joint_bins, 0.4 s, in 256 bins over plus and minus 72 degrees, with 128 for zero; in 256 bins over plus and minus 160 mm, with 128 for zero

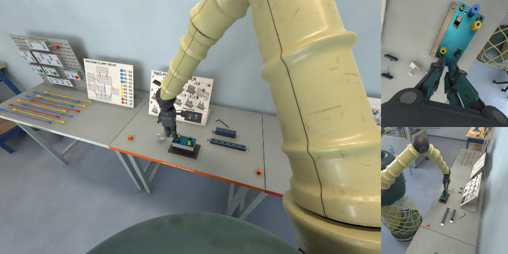R joints 134 -5 27 106 149 33 152, 673 37 118, 0 -1 -100, -97 23 0, 11. Torso joints 705. Base. Head -6 45. Camera 131 -9 705, 70 -7 -71, -11 -99 0

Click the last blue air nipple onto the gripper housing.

126 127 127 128 127 126 128 1 128 128 128 128 128 128
